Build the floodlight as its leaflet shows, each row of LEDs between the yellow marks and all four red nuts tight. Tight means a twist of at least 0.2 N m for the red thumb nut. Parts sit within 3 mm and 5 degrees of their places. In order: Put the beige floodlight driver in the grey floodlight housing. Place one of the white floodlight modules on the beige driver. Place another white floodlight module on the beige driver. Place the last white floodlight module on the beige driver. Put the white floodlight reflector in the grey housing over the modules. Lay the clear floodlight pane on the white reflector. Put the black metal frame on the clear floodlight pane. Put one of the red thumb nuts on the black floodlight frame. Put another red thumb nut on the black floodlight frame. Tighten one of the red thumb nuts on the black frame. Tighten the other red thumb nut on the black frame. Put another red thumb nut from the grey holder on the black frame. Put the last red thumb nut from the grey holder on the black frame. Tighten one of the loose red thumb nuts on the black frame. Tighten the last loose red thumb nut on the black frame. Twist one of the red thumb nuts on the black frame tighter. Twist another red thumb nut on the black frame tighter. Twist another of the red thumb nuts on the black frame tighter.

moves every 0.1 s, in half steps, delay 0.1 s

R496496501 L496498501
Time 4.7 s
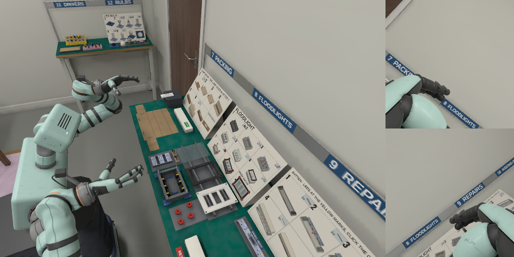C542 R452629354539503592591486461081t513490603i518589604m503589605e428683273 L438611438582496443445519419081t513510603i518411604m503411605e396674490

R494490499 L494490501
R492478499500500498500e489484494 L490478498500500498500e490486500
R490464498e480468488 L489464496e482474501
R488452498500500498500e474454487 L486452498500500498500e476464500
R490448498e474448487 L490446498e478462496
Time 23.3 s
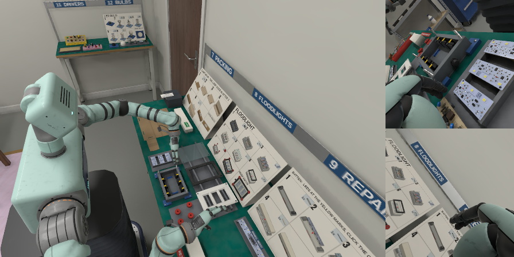C542 R527687340571564528552425540081t513490603i518589604m503590605e452676251 L481726448500600499478501598081t513514602i517407602m503408604e408674486

Lt500495502i500506503m500506501
Lt500501499m500502500
Lt500497501i500501500m500502500
hold
Lt500496502
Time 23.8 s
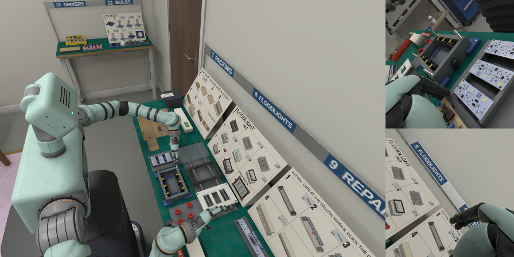C542 R527687340571564528552425540081t513490603i518589604m503590605e452676251 L481726448500600499478501597081t513512603i517413605m503409605e408674486

Li501500500m500503500
hold
hold
hold
L497490501
L497484501
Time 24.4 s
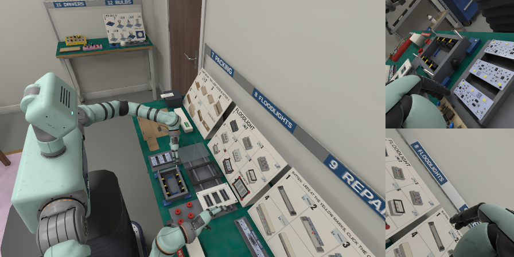C542 R527687340571564528552425540081t513490603i518589604m503590605e452676251 L481725448500600499478501597081t513511603i518413605m503409605e408673486

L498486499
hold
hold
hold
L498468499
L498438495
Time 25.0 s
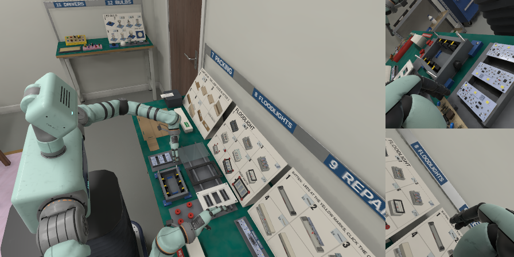C542 R527687340571564528552425540081t513490603i518589604m503590605e452676251 L481723448500600499478501597081t513511603i518413605m503409605e408671487

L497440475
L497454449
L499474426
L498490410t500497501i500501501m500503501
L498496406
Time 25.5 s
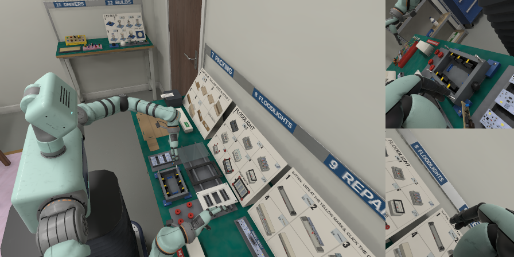C542 R527687340571564528552425540081t513490603i518589604m503590605e452676251 L481712434500600499478501597081t513509604i518413605m503412605e412668486

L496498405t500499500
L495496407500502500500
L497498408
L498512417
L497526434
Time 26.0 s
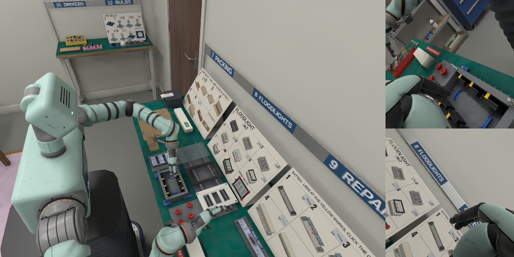C542 R527687340571564528552425540081t513490603i518589604m503590605e452676251 L480712408500600500479500598081t513507604i518414605m503414606e423671477

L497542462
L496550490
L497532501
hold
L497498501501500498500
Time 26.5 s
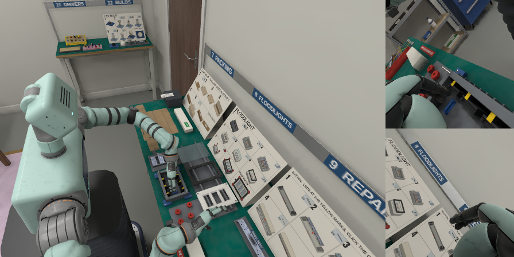C542 R527687340571564528552425540081t513490603i518589604m503590605e452676251 L480723401499600499479501598081t513507604i518414605m503414606e424677473

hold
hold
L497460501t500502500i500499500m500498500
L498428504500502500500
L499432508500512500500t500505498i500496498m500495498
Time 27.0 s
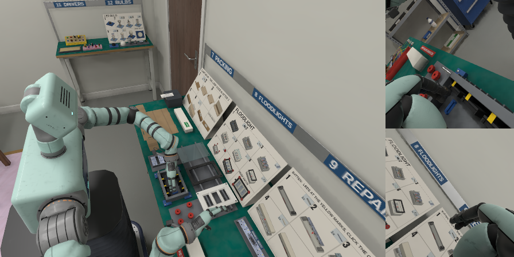C542 R527687340571564529552425540081t513490603i518589604m503590605e452676251 L480717401500600500479500598081t513508604i518413605m503413606e425673475

L497452512500522500500t500501500i500499500m500498500
L497474518500530500500t500503499i500496498m500496499
L498490521500536500500
L500498522500538500500
L497498523500536500500t500502499i500498499m500499499
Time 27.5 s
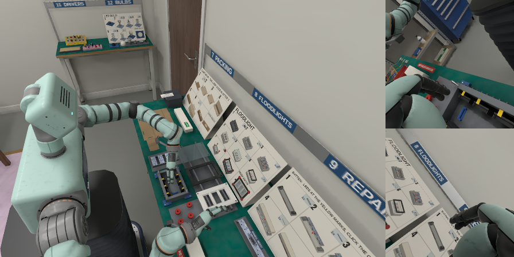C542 R527687340571564528552425540081t513490603i518589604m503590605e452676251 L480709406501600500505500600081t513512603i518410603m503409605e428668474

L496496520500536500500t500501499
L498498521502536501500t500501499m500499499
L497498523502538501500i500499500
L498498521500538500500
L498498521500536500500
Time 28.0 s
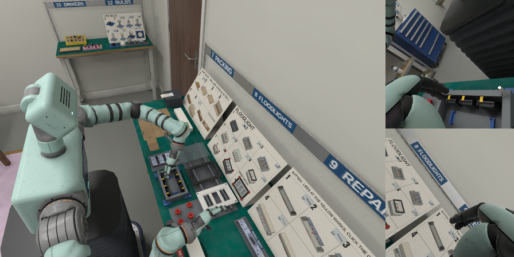C542 R527687340571564528552425540081t513490603i518589604m503590605e452676251 L480709412500600499540501592081t513513602i518408603m503407604e432666471

L495498522502536501500t500501500
L496496520502536501500
L498498521500536500500
L497498523501536498500
L498496521503536499500t500501499i500499499m500499499
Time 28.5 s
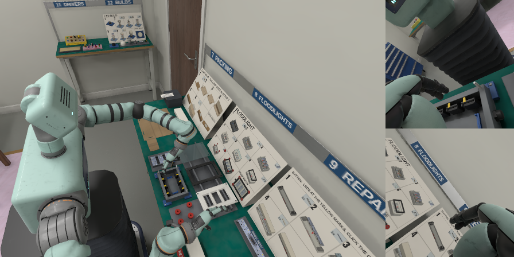C542 R527687340571564528552425540081t513490603i518589604m503590605e452676251 L480709417500600499570501572081t513514602i518408603m503407604e436663467

L496496520502536501500
L496498520500536500500
L497498523500536500500m500499500
L497498523500538500500
L498498521500538500500
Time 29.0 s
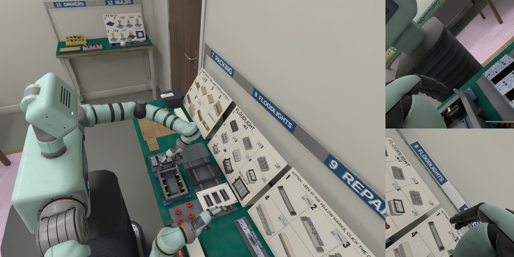C542 R527687340571564528552425540081t513490603i518589604m503590605e452676251 L480709423500600499590501543081t513515601i518407602m503406603e439659464

L498496521503536499500i500499500e513478490
L496498520503536499500e514456493
L495498522501536498500e517436490
L497496523500536500500e511452489
L497496523500536500500t500501499i500500499m500499499e506486492
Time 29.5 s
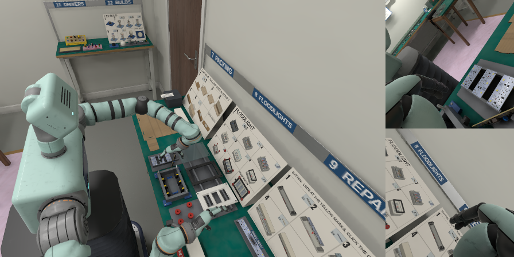C542 R527687340571564529552425540081t513490603i518589604m503590605e452676251 L480709429500600500600500508081t513515601i518406602m503406603e443648462

L496498520500536500500
L498496521500536500500
L497498523500538500500t500501500e503484497
L495498522503538499500e503478499
L496496520503536499500e503482499
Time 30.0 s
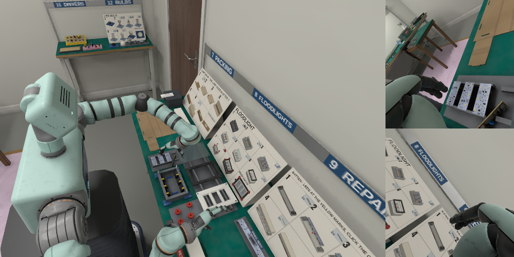C542 R527687340571564529552425540081t513490603i518589604m503590605e452676251 L480709435500600500596500472081t513516600i518406601m503405602e443645462

L498496521500536500500t500501500i499499500m500499500e498488504
L497498523500536500500e498488504
L497498523500536500500e495492507
L497496523500536500500
L496496520500536500500i500499499
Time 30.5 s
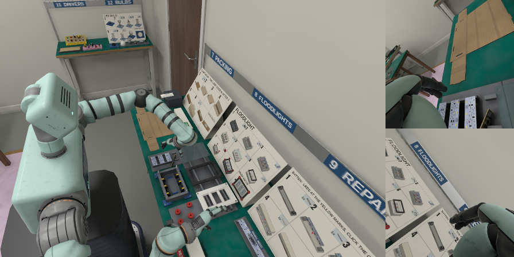C542 R527687340571564529552425540081t513490603i518589604m503590605e452676251 L480709441500600500580500440081t513517600i517405601m503404602e441642464

L496498520500536500500e489504515
L497498523500536500500t500501499m500499499e489500517
L498498521500536500500e485506520
L496498520501536498500
L497498518501532498500
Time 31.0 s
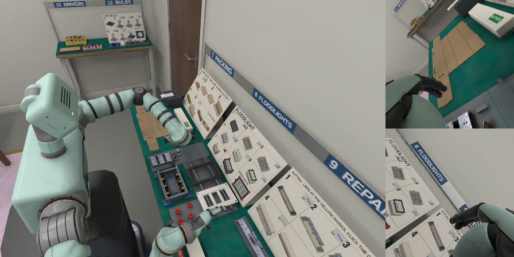C542 R527687340571564529552425540081t513490603i518589604m503590605e452676251 L480709446500600500554500416081t513518599i517404600m503403601e437644470

L498498516500526500500
L496496509500514500500
L497498503500504500500
hold
hold
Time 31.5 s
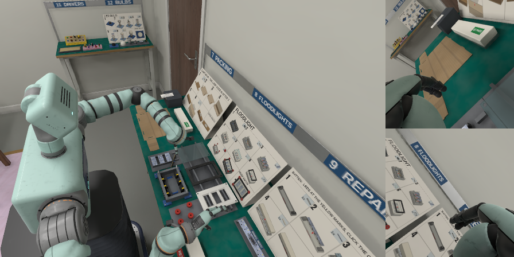C542 R527687340571564529552425540081t513490603i518589604m503590605e452676251 L480709449500600500540500408081t513518599i517404600m503403601e435645473

L497496497500512500500t500498501i500502501m500502501
L497498492500524500500i500501500m500501500
L498498490500530500500
L498498488500534500500t500496502i500503502m500504502
L496498488498536499500i500504503m500504503
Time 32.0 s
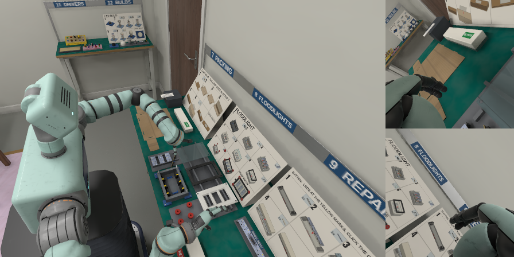C542 R527687340571564529552425540081t513490603i518589604m503590605e452676251 L480709447500600500522500403081t513516600i517405600m503404601e434648474

L496500488498536499500t500494503i500509505m500506504
L498498488501536498500t500497502i500504502
L498498490501536498500t500495502i500505502m500505501
L498498490500536500500t500494502i500503501m500505500
L498500488500536500500t500494501i500505501m500507500e478548506
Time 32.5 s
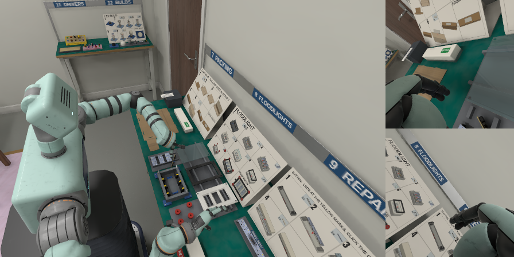C542 R527687340571564529552425540081t513490603i518589604m503590605e452676251 L480709444500600500487500401081t513510603i517412604m503411605e429656477

L497500486500536500500t500492501i500507501e468588498
L495498485500532500500m500506500e465608485
L494498493501518498500t500494500i500504500m500505500e478572486
L496498498t500495500i500504500m500505500e492528492
L498498499500500500500m500505500
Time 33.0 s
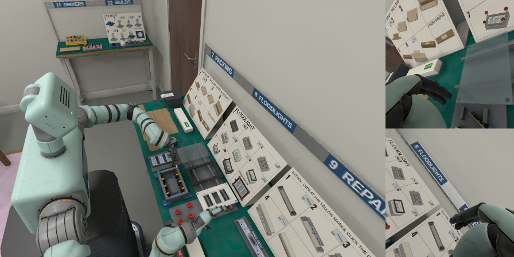C542 R527687340571564528552425540081t513490603i518589604m503590605e452676251 L479709441500600500462500408068t513500605i517420606m503420605e423674476

Li501500500m500501500
Lt500497500i500501500m500501500
Lt500499500i500499500
Lt500497500i500501500m500502500
Lt500501500i500502500m500501500
L497498497500476500500t500495500i500505500m500505500
L497500497500432500500t500490500i500510500m500510500e570372488
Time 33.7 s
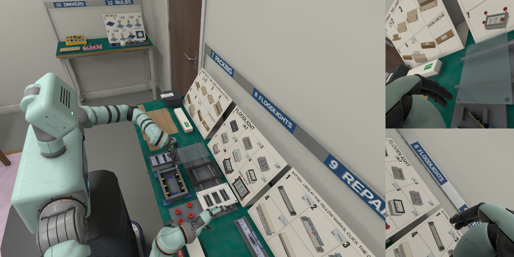C542 R527687340571564528552425540081t513490603i518589604m503590605e452676251 L479710441500600500464500407060t513496605i518423606m503424605e426669476

L499496502500402500500t500488500i500511500m500512500
L500490504500392500500t500489500i500511500m500512500
L497492501500390500500t500494500i500508500m500507500e547416450
L497494501500390500500t500499500i500501500m500501500e534436456
L497494503498392499500i500503500m500502500
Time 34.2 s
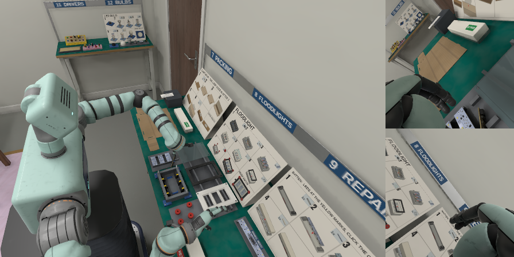C542 R527687340571564528552425540081t513490603i518589604m503590605e452676251 L479710441500600501555501416033t513483605i518437606m503438605e441641465

L497494501498394499500t500499500m500501500
L499494502500402500500i500504500e502498494
L497498501500414500500i500503500m500502500e494516508
L498498499498422499500t500498500m500501500e482552527
L497498501498416499500t500499500e469578539
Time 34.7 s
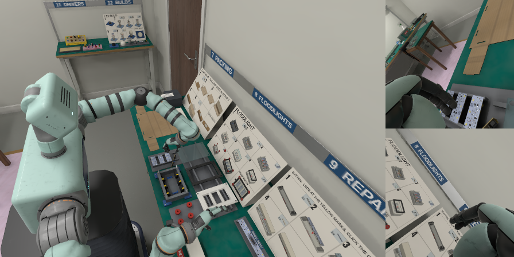C542 R527687340571564529552425540081t513490603i518589604m503590605e452676251 L480709441500600500600500495030t513483605i518441606m503440605e440644466

L497500503500406500500t500498500i500502500e459572541
L495498502500400500500t500497499i500502499m500501500
L495498502500396500500t500498500i500500499
L497498501498394499500i500499500
L497498501499394497500
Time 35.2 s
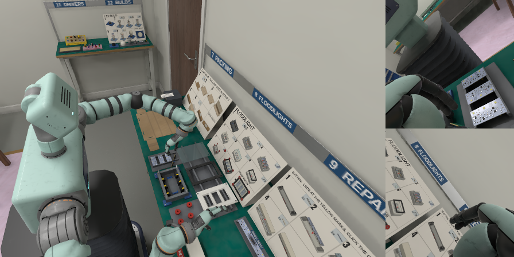C542 R527687340571564529552425540081t513490603i518589604m503590605e452676251 L479709441499600501562500579026t513480604i518443605m503441605e427655480

L497498501499394497500
L497498501499392497500
L497498501501392498500
L497498501501394498500e436468534
L497500497499416497500
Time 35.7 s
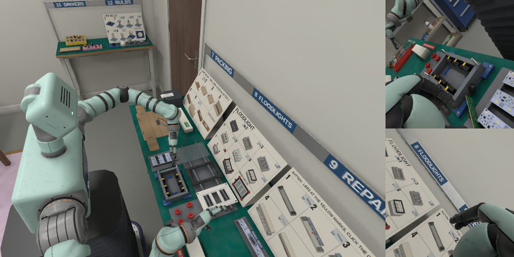C542 R527687340571564529552425540081t513490603i518589604m503590605e452676251 L480710441499600501473499596026t513480605i518441605m503441605e410654491

L496504488498450495500i500501500m500501500
L497510486499466497500
L497512486500468500500t499499500
L498514484500466500500
L496514483501464498500i500501500
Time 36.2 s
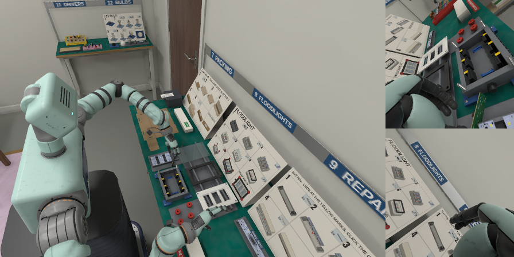C542 R527687340571564528552425540081t513490603i518589604m503590605e452676251 L480713438499600500424499566025t513480605i518442605m503442605e405649494

L496512483501464498500t500499500m500501500
L499512482500464500500
L499514482500464500500
L498514484500464500500
L497512486498468499500
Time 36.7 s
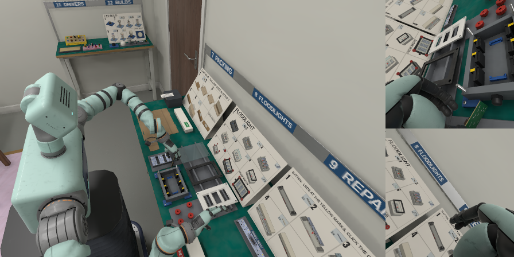C542 R527687340571564528552425540081t513490603i518589604m503590605e452676251 L479717434499600500407499536023t513479605i518443605m503443605e407655492

L498508488499472497500
L499504491501480498500
hold
hold
L497498501
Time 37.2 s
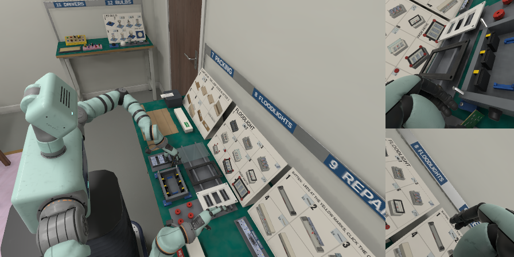C542 R527687340571564528552425540081t513490603i518589604m503590605e452676251 L480719431500600500402500518023t513479605i518443605m503443605e408659491

hold
L497498501
L497500501
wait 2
L497498501
L497508501
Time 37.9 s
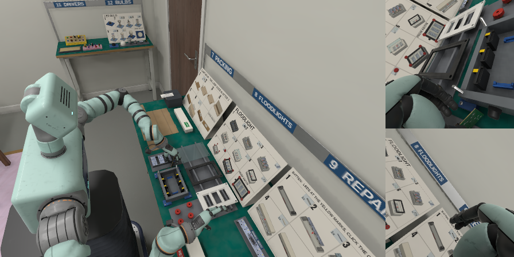C542 R527687340571564528552425540081t513490603i518589604m503590605e452676251 L480720432500600500402500518023t513479605i518443605m503443605e408660491

L498516499
L498518499
L498516499
hold
hold
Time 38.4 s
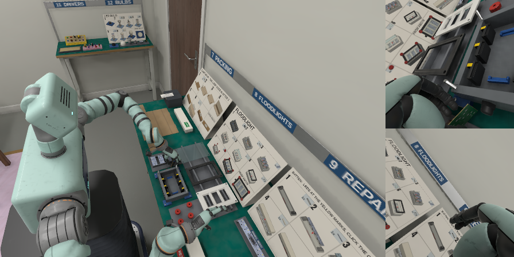C542 R527687340571564528552425540081t513490603i518589604m503590605e452676251 L479725432500600500402500518023t513479605i518443605m503443605e408663490

L498498499500500500500
Lt500495500i500506500m500505500
hold
Lt500495500i500506500
Lt500495500i500506500m500505500
L497496501t500495500i500506500m500505500
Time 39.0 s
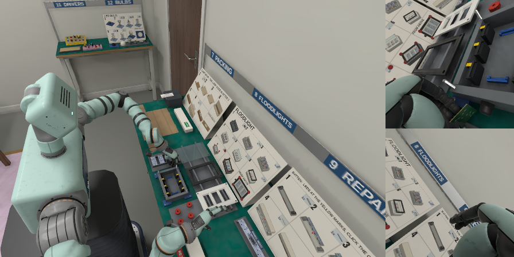C542 R527687340571564528552425540081t513490603i518589604m503590605e452676251 L480725431500600500402500519012t513473605i518450606m503448605e408663490

Lt500495500i500506500m500505500
Lt500495500i500507500m500505500
Lm500501500
Lt500496498i500503498m500501499
Lt501492497i500504498m500502498
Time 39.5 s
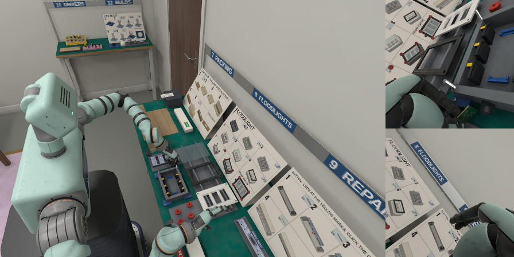C542 R527687340571564528552425540081t513490603i518589604m503590605e452676251 L479725432500600500402500519004t513470605i518456606m503452606e408663490

L498496499
L498494499t501491498i499505499m500504499
L498490499i499506498
L497488501
L497484501
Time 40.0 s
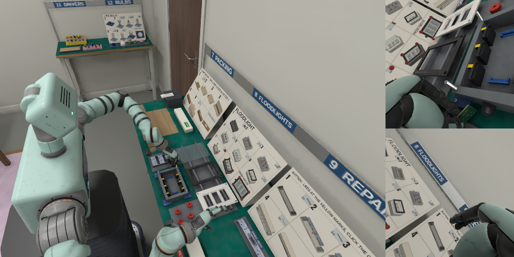C542 R527687340571564528552425540081t513490603i518589604m503590605e452676251 L480723432500600500402500518003t513469605i517456606m503452606e408662490

L498480499
L498476499
L497474501e506478502
L497480501
hold
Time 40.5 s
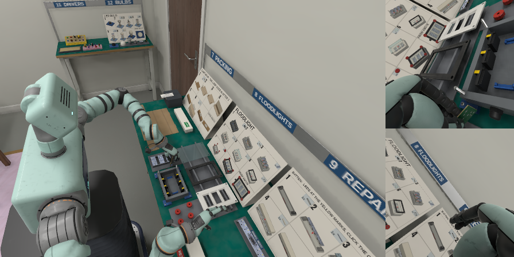C542 R527687340571564528552425540081t513490603i518589604m503590605e452676251 L479718432500600500402500518003t513469605i518456606m503452606e409658491

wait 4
L501496498
hold
hold
hold
L497496507501492492500
